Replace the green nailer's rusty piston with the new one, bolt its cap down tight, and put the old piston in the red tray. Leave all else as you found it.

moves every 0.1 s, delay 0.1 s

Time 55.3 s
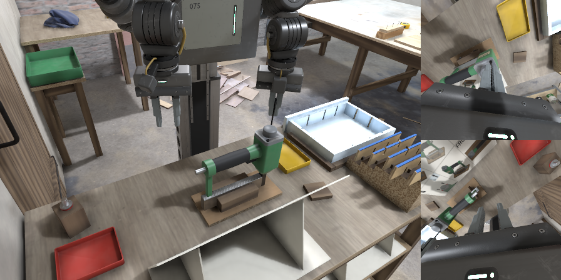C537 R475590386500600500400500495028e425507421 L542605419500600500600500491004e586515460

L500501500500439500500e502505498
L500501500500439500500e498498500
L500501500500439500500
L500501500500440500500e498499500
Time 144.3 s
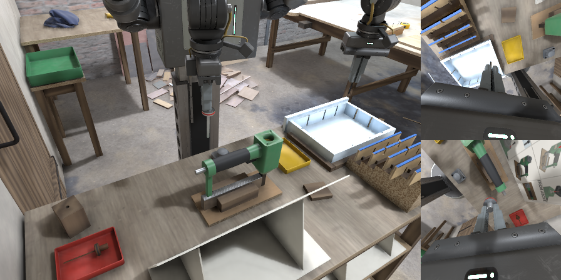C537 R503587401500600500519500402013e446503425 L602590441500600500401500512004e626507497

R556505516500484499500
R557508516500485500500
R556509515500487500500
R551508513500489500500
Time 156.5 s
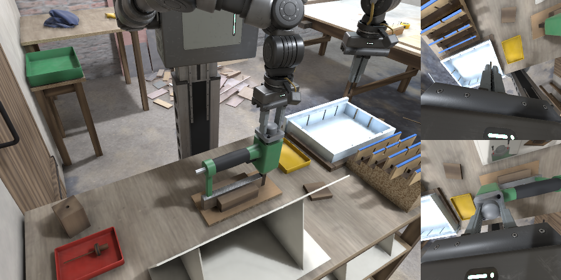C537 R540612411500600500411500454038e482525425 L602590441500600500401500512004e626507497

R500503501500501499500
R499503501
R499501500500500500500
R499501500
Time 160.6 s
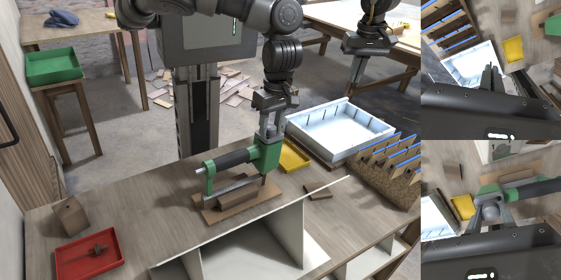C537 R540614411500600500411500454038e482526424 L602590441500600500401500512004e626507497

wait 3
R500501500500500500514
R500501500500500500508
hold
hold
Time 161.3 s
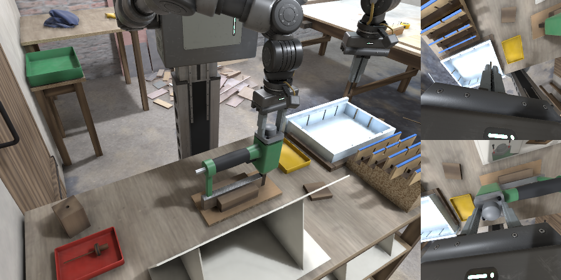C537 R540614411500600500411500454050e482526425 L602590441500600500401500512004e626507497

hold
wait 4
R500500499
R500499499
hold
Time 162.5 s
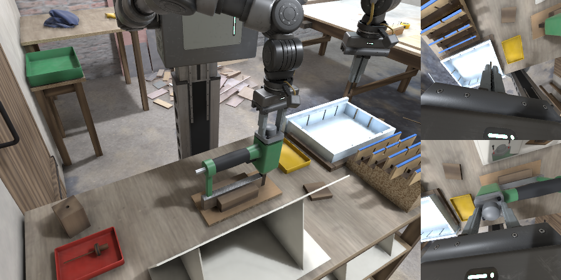C537 R540614411500600500411500454046e482526425 L602590441500600500401500512004e626507497

hold
R500501500
R499502501
R499502501
hold
R500501500
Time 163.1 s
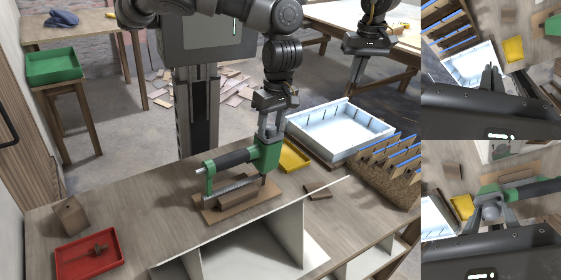C537 R540614411500600500411500454046e482526424 L602590441500600500401500512004e626507497

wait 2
R500501500500500500460
R500501500500500500460
R500501500500500500460
hold
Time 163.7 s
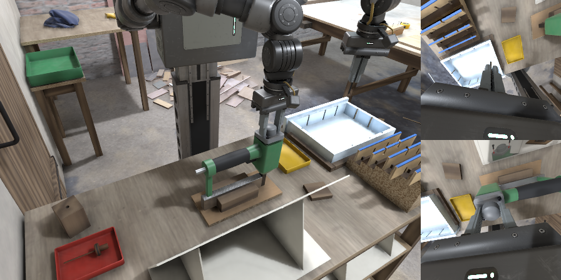C537 R540614411500600499411500454038e482526424 L602590441500600500401500512004e626507497

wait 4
R500501500500500500514
R500501500500500500508
hold
hold
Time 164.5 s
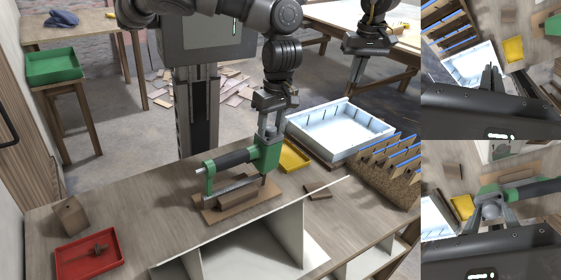C537 R540615411500600500411500454052e482526424 L602590441500600500401500512004e626507497

R500500500
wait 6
R500498500
hold
R500497500
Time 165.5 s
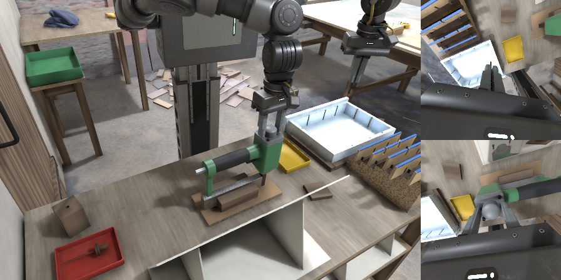C537 R540614411500600500411500454046e482526425 L602590441500600500401500512004e626507497

hold
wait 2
R499500500500500500505
hold
hold
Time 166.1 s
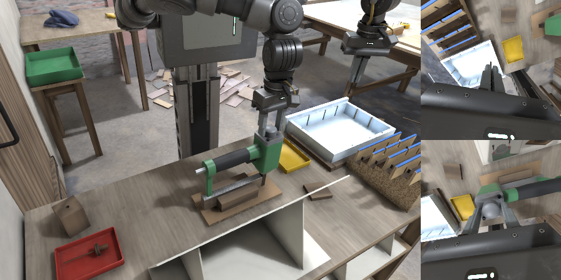C537 R540614411500600500411500454046e482526425 L602590441500600500401500512004e626507497

hold
hold
hold
hold
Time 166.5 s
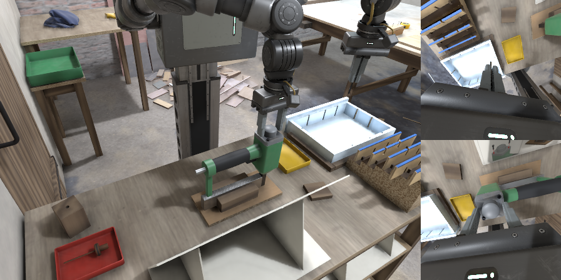C537 R540614411500600500411500454051e482526425 L602590441500600500401500512004e626507497

hold
R500499500
R500496500
R500492500
R500487501501499500500
R499482501502497499500
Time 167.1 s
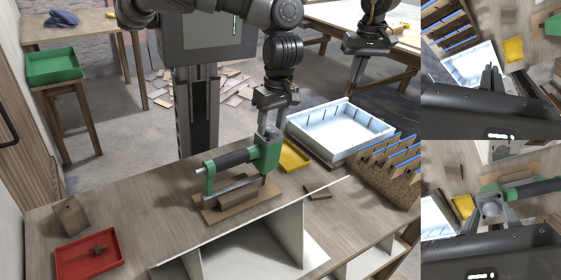C537 R540611411500600500411500454051e481524425 L602590441500600500401500512004e626507497

R499480500504492496500
R498481499507487493500
R498486499510480490500
R498491499512475487500
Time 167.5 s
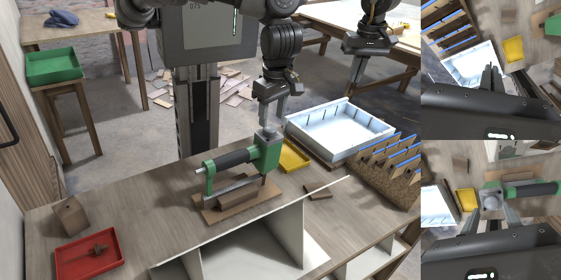C537 R540604411508599509421512440051e475521423 L602590441500600500401500512004e626507497

R498494499512472484500 L496500499
R497495498512471481500 L491500498500501500500
R497495498511470479500 L481501494500502500500
R497496498510471477500 L471502489500504500500
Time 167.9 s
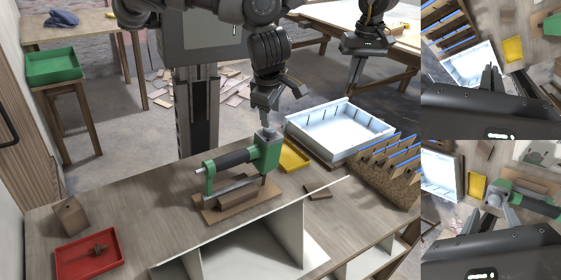C537 R539601411524592532457539419051e464524417 L599590440500600500401500514004e624506495

R497496498509472475500 L459503483500506500500
R497495497508474474500 L450504480500506500500e470497468
R497494498506475472500 L444505478500507500500e464497466
R497493499505477471500 L443505478500507500500e462498466
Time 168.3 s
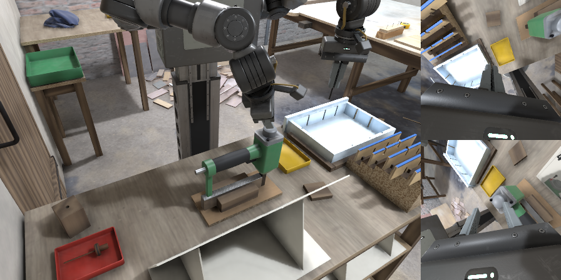C537 R538600410538576553506555416051e455532412 L580592432500600500402500522004e613505483

R497493498505478470500 L444505479500507501500e461501468
R497493497504480469500 L445505479499507501500
R497494497503482467500 L448506480499507500500
R497493497502484465500 L449507481499507500500
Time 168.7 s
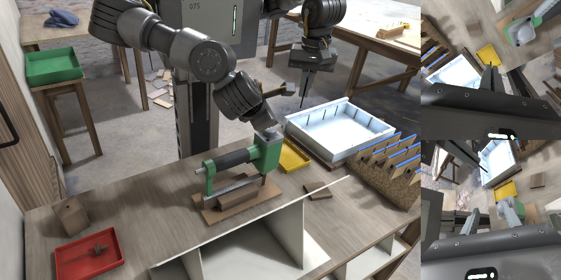C537 R537597409549553569552545428051e448542408 L558594424500600500405500532004e596506470

R496493497502486465500 L456509484500505500500
R495493496501488466500 L466510488500503501500
R496493496501491470500 L480511493500502501500e482505490
R497494497501494475500 L491509497e491503495
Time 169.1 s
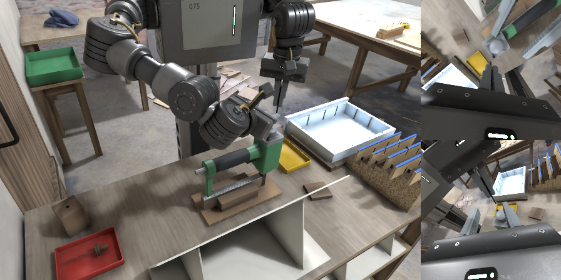C537 R535594407555528579579514440051e444556406 L543598418500600500407500537004e584510463

R498495498501496482500 L498506500
R497497498501497489500 L499503501
hold
L500500500
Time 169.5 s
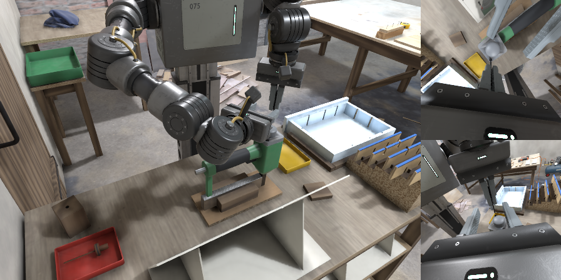C537 R534593406555517581583500444051e443562406 L542600418500600500407500537004e584510462

hold
hold
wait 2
L500503501500506499500
L500505501500513499500
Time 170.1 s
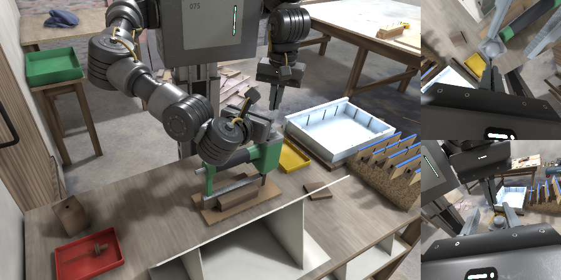C537 R534593406555517581583500444051e443562406 L542600418500600500407500538004e583510462

L500506501500517500500
L500506501500516500500
L500506501500510500500
L500504501
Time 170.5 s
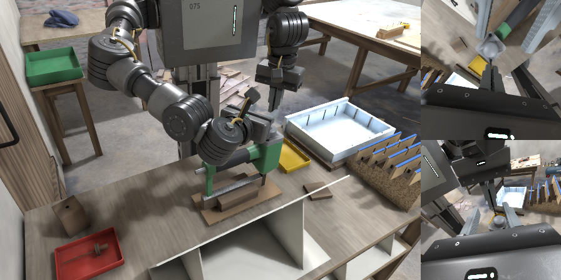C537 R534593406555517581583501444051e443562406 L542603419500600500418500557004e583511461

L500504500
L500504500
hold
hold
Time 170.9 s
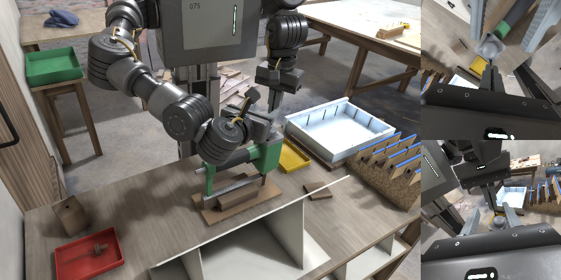C537 R534592406555517581583500444051e443562406 L542603419501600500418500558004e583511461

hold
L501503499
L501502498
L501502499
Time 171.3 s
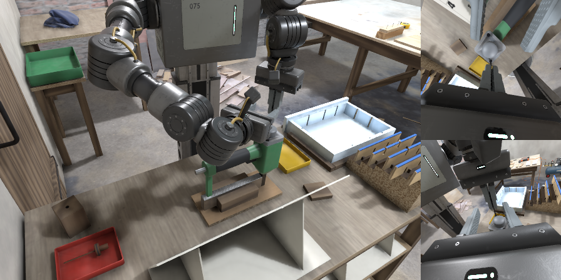C537 R534593406555517581583500444051e443562406 L542603419500600500418500558004e583512461

L501502501499500500500
L500502501
L499501501
hold
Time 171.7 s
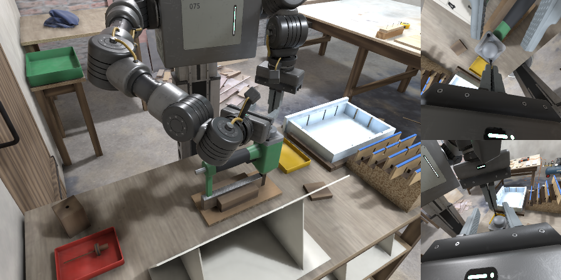C537 R534593406555517581583501444051e443562406 L542603419500600499418501558004e583511461

L499502499
hold
L500502499
L501502500
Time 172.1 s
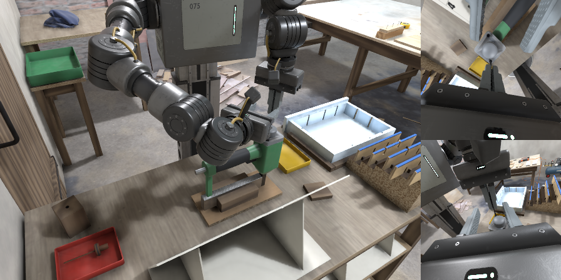C537 R534593406555517581583501444051e443562406 L542604418500600500418501558004e583512461

L501502501
hold
hold
L500501501501524500500
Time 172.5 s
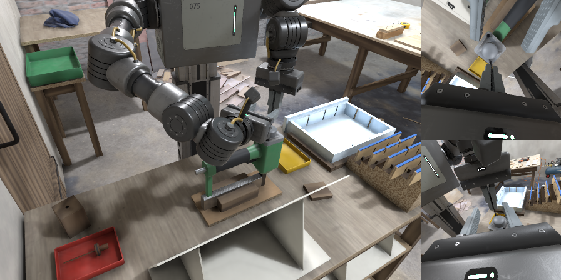C537 R534592406555517581583500444051e443562406 L542604418500600499418501558004e584512461

L500501501501548500500e492490504
L500501502500559500500
L500501502500561499500
L500501502500561499500e489488504
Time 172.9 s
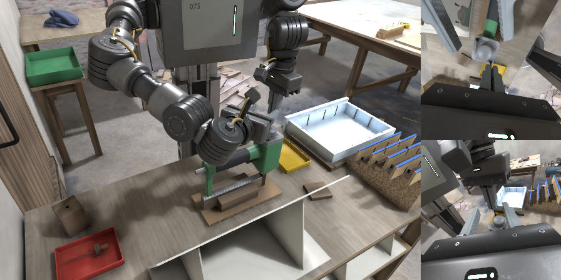C537 R534593406555517581583501444051e443562406 L542604419499600499468501595004e581508463

L500501501500561499500
L501501501500561500500
L501501501500560500500e496496502
L501501501500561500500e498499501
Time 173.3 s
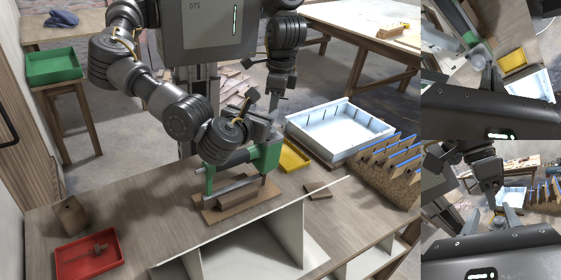C537 R534592406555517581583500444051e443562406 L542604419499600499550501587004e578504464

L501501501500562499500e498500500
L501501501500561499500e501502499
R500499500 L501501501500561500500
L501501501501561500500e502502499
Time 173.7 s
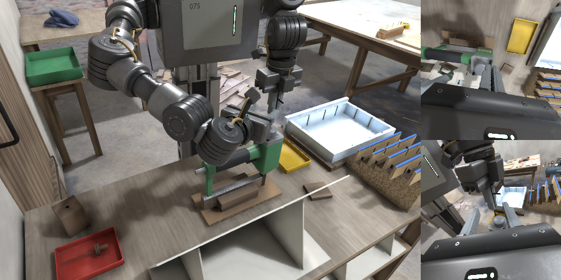C537 R534593406555517581583501444051e443562406 L542604419500600499598500519004e578504465

L501501501501561500500
L501501500501561500500e501502499
L501501500500561500500e500501499
L501501500500561500500e501502499
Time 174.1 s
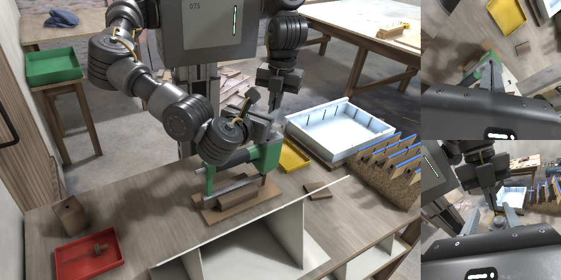C537 R534592406555517581583501444051e443562406 L543604419500600500579500438004e578504465

L501501500500561500500e501502499
L501501500501561500500e500501499
L501501500501560500500e501502498
L500501500500560500500
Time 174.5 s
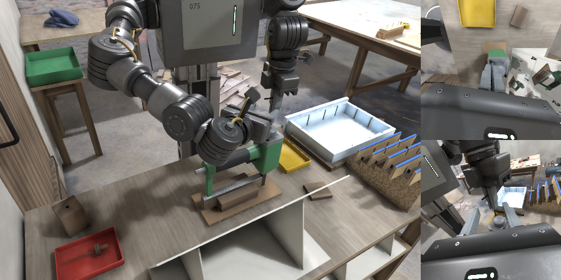C537 R534592406555517581583501444051e443562406 L543604419500600500505500400004e578504464

L500501500500559500500e499502499
L500501500500549499500
L500500500501536499500
L500498501501520500500
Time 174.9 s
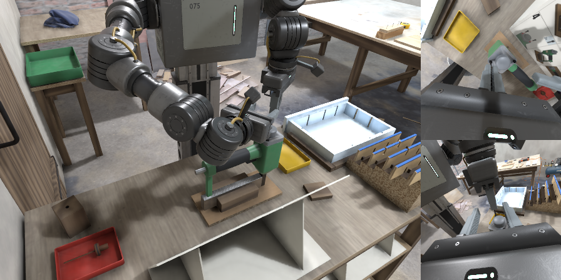C537 R534592406555517581583501444051e443562406 L543604419500600500436500423004e577504465

L500495501500504500500
L500495501500477500500
L500496502500452500500
L500499502500439500500
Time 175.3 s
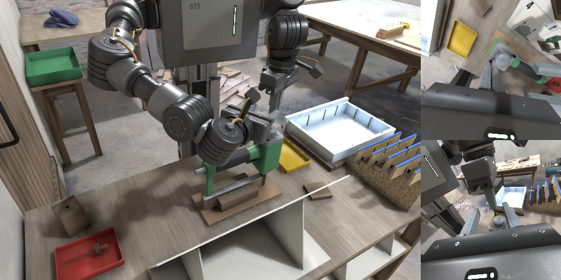C537 R534592406555517581583501444051e443562406 L543603419500600500443500418004e578504465

L501500501500437500500
L501500500500437500500
L500500500500436500500
L499500501500437500500
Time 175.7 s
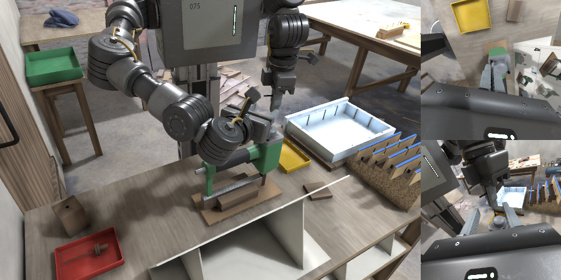C537 R534592406555517581583501444051e443562406 L543603419500600500528500404004e583510462

L499500501500437500500
L499500501500437500500e505508497
L499499501500437500500
L499499501500436500500e503507497
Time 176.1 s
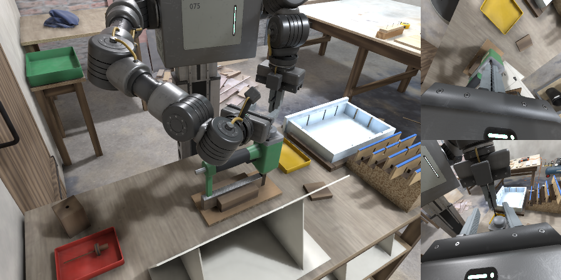C537 R534592406555517581583501444051e443562406 L543603419500600500592500460004e586514461

L499499500500436500500
L499500500500437500500e500503498
L500500500500437500500
L499500500500437500500e497498500
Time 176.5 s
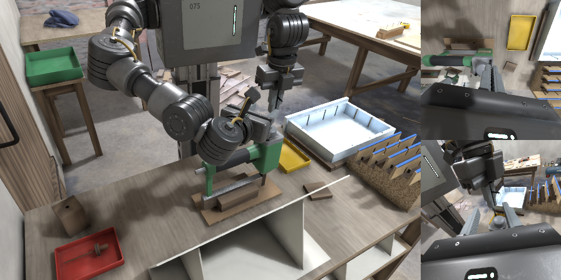C537 R534592406555517581583501444051e443562406 L542603419500600500588501547004e587516460

L499500499500437500500e498499500
L499500499501436500500e497498500
L500499499501436500500e499501499
L500500499500436500500e499500500
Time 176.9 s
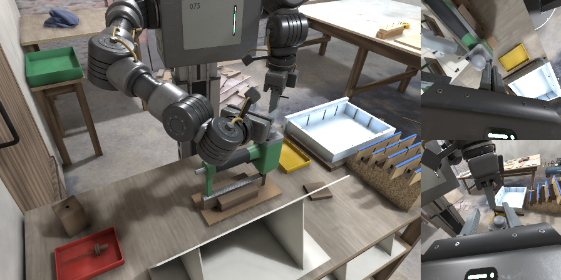C537 R534592406555517581583501444051e443562406 L542603419500600500520500598004e586516460

L500500499500437500500e500500500
L500500500500437500500e499499500
L501499500500437500500e500499500
L501500501500436500500
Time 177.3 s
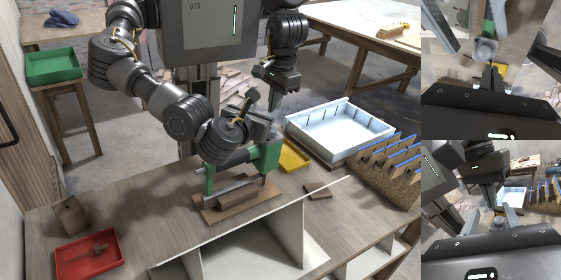C537 R534592406555517581583501444051e443562406 L542603419500600500436500577004e586516460

L501500500500441500500e500500500
L500501500500461500500
L500502500500484500500
L500503501
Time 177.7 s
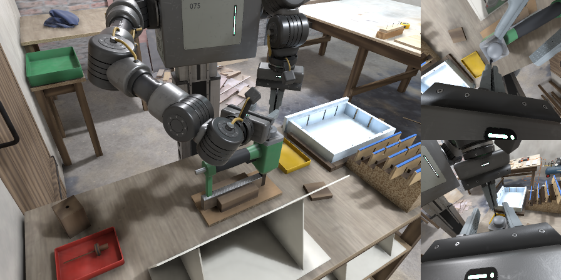C537 R534593406555517581583501444051e443562406 L542603419500600500402500521004e586516459

L500504500
L500503500
hold
hold
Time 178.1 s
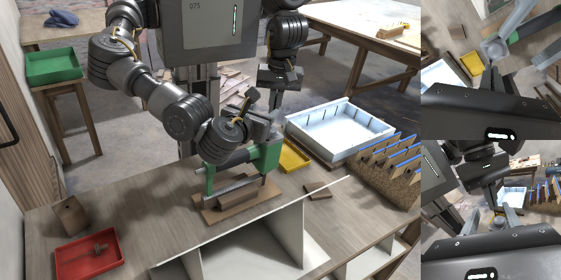C537 R534592406555517581583500444051e443562406 L542603419500600500402500520004e586516459

L500502500
L500501499
hold
L500501498
hold
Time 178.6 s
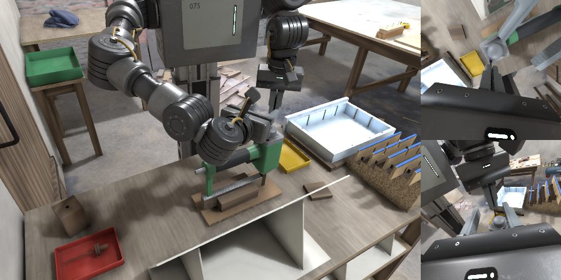C537 R534592406555517581583501444051e443562406 L542604418500600500402500520004e586517459

hold
L500501500
L500502500
hold
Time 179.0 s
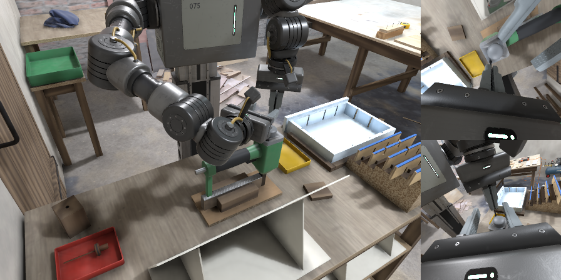C537 R534592406555517581583501444051e443562406 L542604418500600500402500520004e586517459

hold
hold
L500501501500523500500e497493503
L499501501500547500500
L499501501500559500500
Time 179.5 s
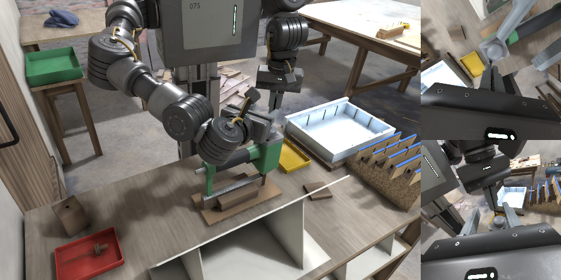C537 R534592406555517581583501444051e443562406 L542604418500600500408500539004e585515460

L500501501500560500500e493488504
L500501501500561500500
L500501501500561500500
L500501502500560499500e491488505
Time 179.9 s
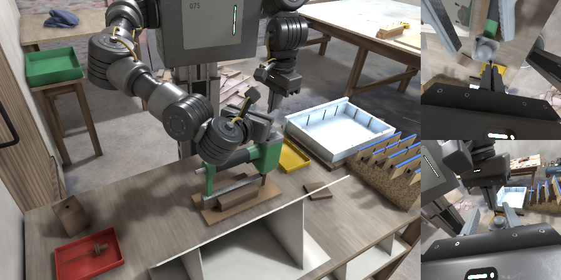C537 R534592406555517581583500444051e443562406 L542604419499600500468500595004e583510462

L500501501500560499500
L500501501500561500500
L501501501500560500500e490488506
L501500501500560500500e492491505
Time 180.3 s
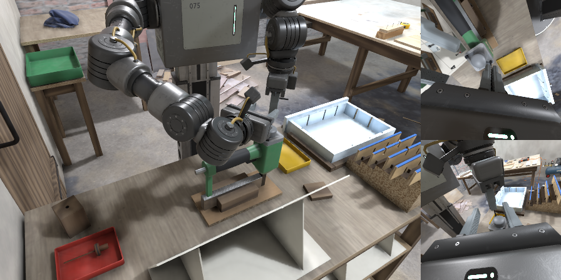C537 R534592406555517581583500444051e443562406 L542604419500600500549500587004e579506464

L501500501500561500500
L501500501500560500500e499499500
L501500501500561500500e500500499
L501500501500561500500e502503498
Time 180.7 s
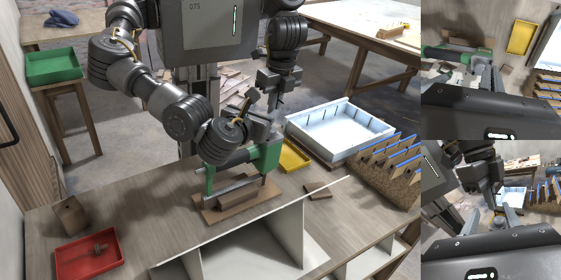C537 R534592406555517581583501444051e443562406 L542604419500600500598500521004e578504465

L501500501500560500500
L501500501500560500500e500501500
L501500500500561500500
L501500500500560500500e501502498
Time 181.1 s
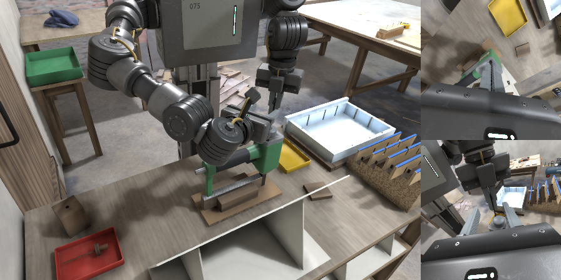C537 R534592406555517581583501444051e443562406 L543604419500600500581500441004e578504465

L501501500500560500500e501502498
L500501500500560500500e501503498
L500501500501561500500
L500501500501560500500e498501499
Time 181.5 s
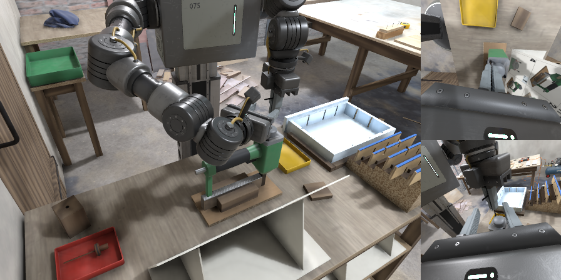C537 R534592406555517581583501444051e443562406 L543604419500600500510500400004e578504465

L500501500500558500500e501502499
L500501500500548500500e503503498
L500500500500536500500
L500497500500520500500
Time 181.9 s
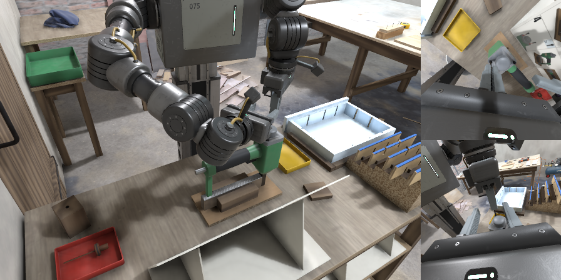C537 R534592406555517581583501444051e443562406 L543604419500600500440500420004e578504464

L500495501500503500500
L500495501500477500500
L500497501500453500500
L501500501500440500500
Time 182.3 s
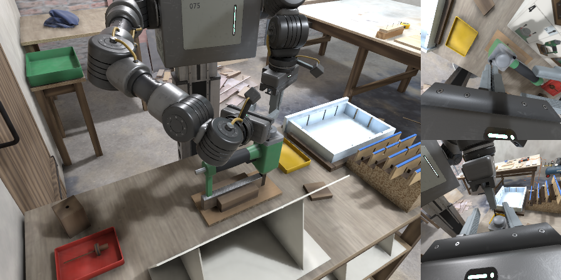C537 R534592406555517581583500444051e443562406 L543603419500600500448500414004e579505464

L501500500500437500500
L500500500501437500500
L499499501500437500500
L499500502500436500500
